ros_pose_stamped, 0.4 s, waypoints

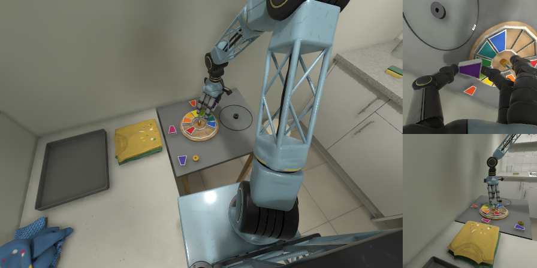R 674 -45 105, 0 -1 -100, -58 81 -1, 47, tips 0 -37 176, 30 95 176, 0 34 178, -30 96 176. Camera 9 186 824, 55 -13 -83, -23 -97 0
pose: {position: {x: 0.6741, y: -0.0446, z: 0.1050}, orientation: {x: -0.306, y: 0.952, z: -0.003, w: 0.001}}
gripper: {position: 0.0470}
thumb: {thumb_x: 0.0000, thumb_y: -0.0368, thumb_z: 0.1759}
index: {index_x: 0.0303, index_y: 0.0952, index_z: 0.1759}
middle: {middle_x: 0.0000, middle_y: 0.0336, middle_z: 0.1781}
ring: {ring_x: -0.0303, ring_y: 0.0955, ring_z: 0.1763}

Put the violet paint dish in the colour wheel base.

pose: {position: {x: 0.6155, y: -0.0074, z: 0.1051}, orientation: {x: -0.506, y: 0.863, z: 0.000, w: -0.001}}
gripper: {position: 0.0324}
thumb: {thumb_x: 0.0000, thumb_y: -0.0283, thumb_z: 0.1740}
index: {index_x: 0.0303, index_y: 0.0954, index_z: 0.1758}
middle: {middle_x: 0.0000, middle_y: 0.0207, middle_z: 0.1751}
ring: {ring_x: -0.0303, ring_y: 0.0957, ring_z: 0.1762}
